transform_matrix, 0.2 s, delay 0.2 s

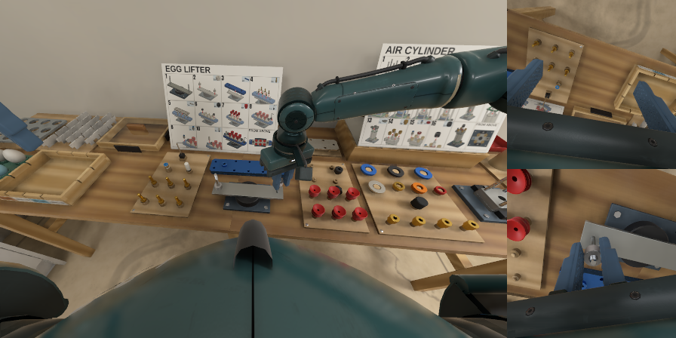R 378 -75 92, -2 0 -100, -40 92 1, 20. L 294 376 304, 0 0 -100, 0 100 0, 110. Base. Head 0 49. Camera 107 0 456, 66 0 -75, 0 -100 0
right matrix: -0.918 -0.395 -0.016 0.378 -0.396 0.918 -0.001 -0.075 0.015 0.005 -1.000 0.092; gripper: 0.020
left matrix: -1.000 -0.001 0.000 0.294 -0.001 1.000 0.000 0.376 0.000 0.000 -1.000 0.304; gripper: 0.110
base: 0.000 0.000 0.000
head: -0.002 0.850

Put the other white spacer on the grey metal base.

right matrix: -0.919 -0.395 -0.015 0.379 -0.395 0.919 0.002 -0.075 0.013 0.007 -1.000 0.050; gripper: 0.011
